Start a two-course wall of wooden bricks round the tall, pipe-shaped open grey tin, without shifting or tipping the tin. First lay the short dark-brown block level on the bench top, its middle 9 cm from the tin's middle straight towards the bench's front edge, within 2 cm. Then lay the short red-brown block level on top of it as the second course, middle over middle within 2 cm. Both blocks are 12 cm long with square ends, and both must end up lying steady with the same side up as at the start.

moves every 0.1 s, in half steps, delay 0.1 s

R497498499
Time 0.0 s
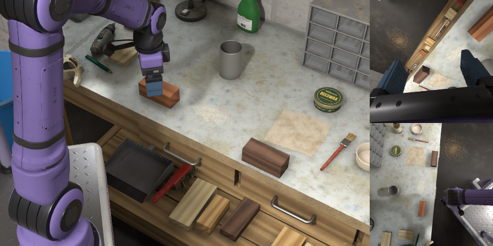C545 R473752542500600500482500598094e434639470

R502500499
R508502498501502502500
R518504495502506503500
R530504492501510506500
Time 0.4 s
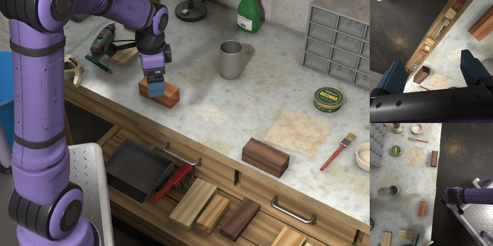C545 R475753542499600500483499599094e434639470

R541508491502512508500
R550512491503514510500
R558516488502518512500
R563518485502520512500
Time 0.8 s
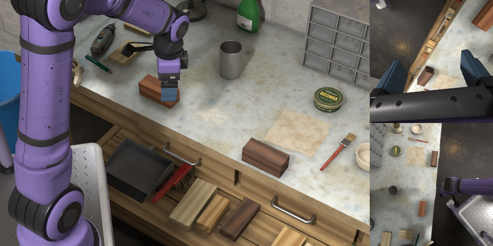C545 R485755540492600502493497600094e439640473

R570520482503522514500
R575520479503522514500
R581524480504524516500
R579526486504524516500
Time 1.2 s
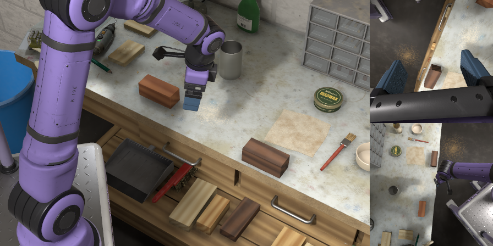C545 R501760537482598507510495599094e449644478

R582532486503524517500
R585536484503526517500
R581538485504526516500
R576538485504524516500
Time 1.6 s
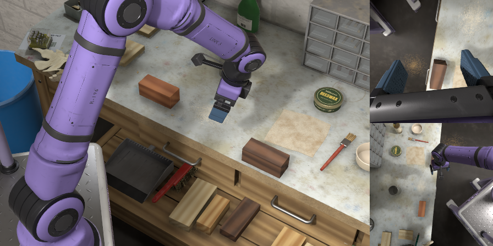C545 R519768534471595513529495595094e465651483

R567540485503522514500
R561544486503522514500
R553544489504520511500
R546544488504518511500
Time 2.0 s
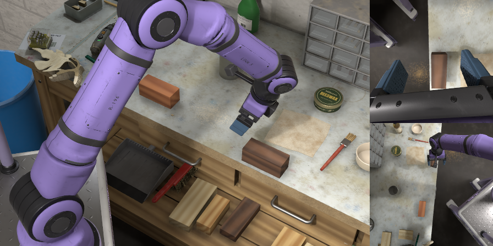C545 R534777531463591521545497589094e481661486

R537538488503516510500
R528530489502514508500
R521520493501510506500
R513514495500506504500
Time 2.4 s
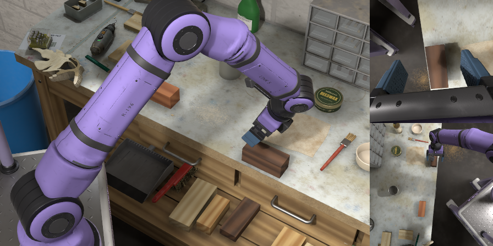C545 R542785528460587527555499583094e491669486

R506508499
hold
hold
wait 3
R495496498
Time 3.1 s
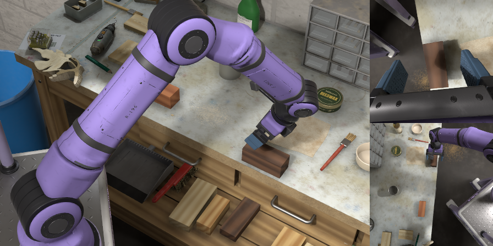C545 R543787528459587528556500583094e494671486

hold
hold
hold
R502502499
R503508498500502500496
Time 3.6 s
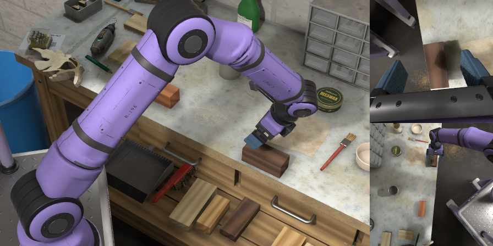C545 R543787528459587528556500583094e494671486

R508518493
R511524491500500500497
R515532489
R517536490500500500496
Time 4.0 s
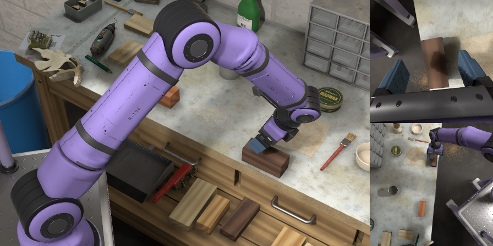C545 R546791527459587528557500582087e496673486

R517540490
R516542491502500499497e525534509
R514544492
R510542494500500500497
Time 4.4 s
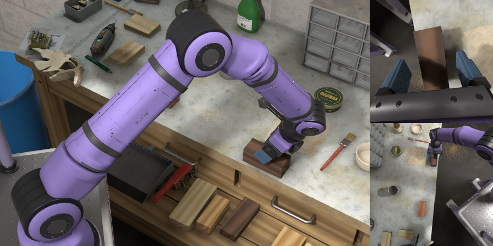C545 R549801525459586529557500582080e502680487

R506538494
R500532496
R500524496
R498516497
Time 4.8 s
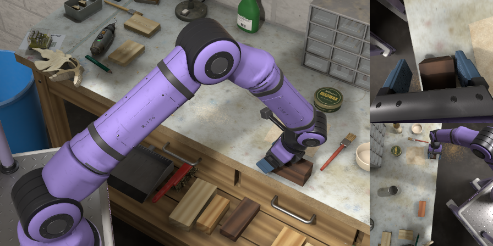C545 R551809524458586528557500582077e507686488

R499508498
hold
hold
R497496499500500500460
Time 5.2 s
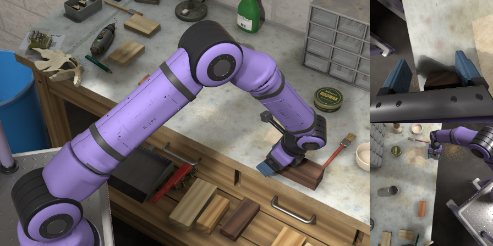C545 R551811524459586528557500582077e508687489

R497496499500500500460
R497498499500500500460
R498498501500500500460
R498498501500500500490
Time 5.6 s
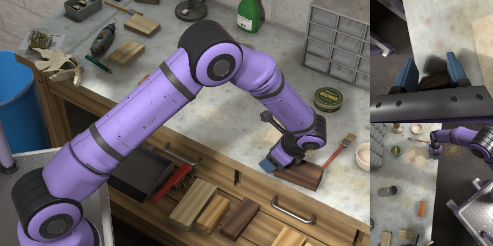C545 R551810524459586528557500582050e508687488

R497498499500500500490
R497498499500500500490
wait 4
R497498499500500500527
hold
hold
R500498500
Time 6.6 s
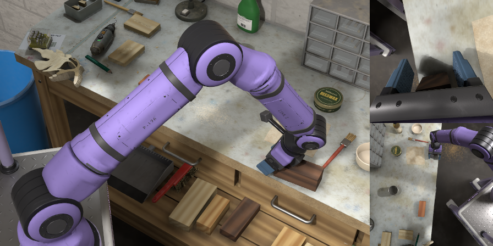C545 R551811524459586528557500582077e508687489

R502496499
R504494495
R510492490502498499500
R520490487502496499500
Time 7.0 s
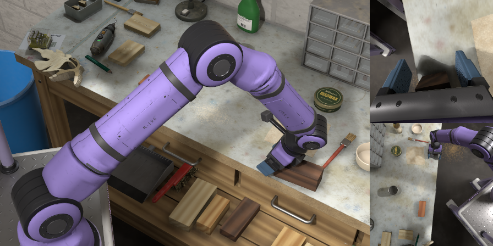C545 R551810523458586528557500582077e508687488

R527490483500496500500
R531492478500494500500
R538494474499494498500
R543496474499494498500
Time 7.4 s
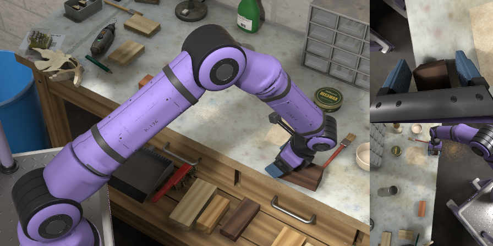C545 R557809520458586527554500584077e510689486

R544500476500494500500
R539506476500494500500
R534508479500494500500
R529508486502494499500
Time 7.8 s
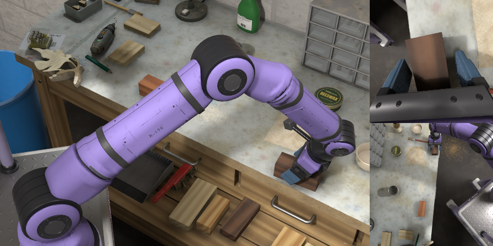C545 R567809514457587525550500587077e514694484

R522508490
R514506492499498498500
R506502494
hold
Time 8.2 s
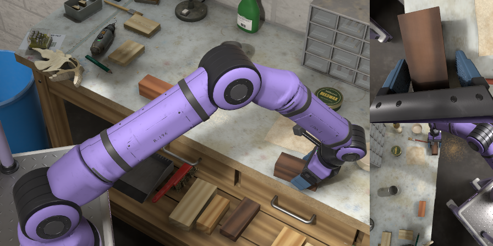C545 R572811512456587524547500588077e517698483

hold
hold
R498498501500500500460
R500498500500500500460
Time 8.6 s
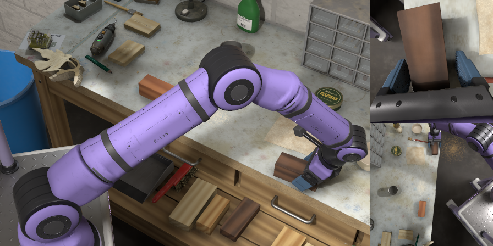C545 R572811512456587524547500588077e518698483

R500498500500500500460
R497498499500500500460
R497498499500500500490
R497498499502500499490
R498498501502500499490
